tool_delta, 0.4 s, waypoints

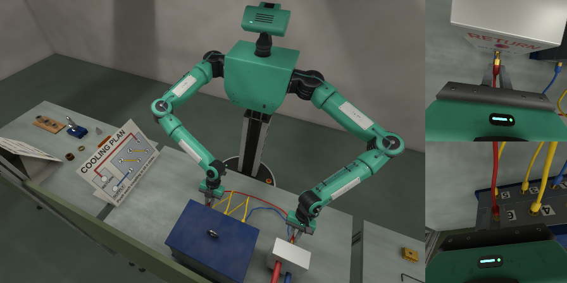R -37 990 477, -16 93 -34, 91 0 -42, 15. L 335 1003 320, -19 91 -37, -90 -1 44, 16. Base. Camera 1138, -1 74 67, 100 2 0

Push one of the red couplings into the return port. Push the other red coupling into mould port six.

R492500503500499500485 L501500500500500500485 B500500500
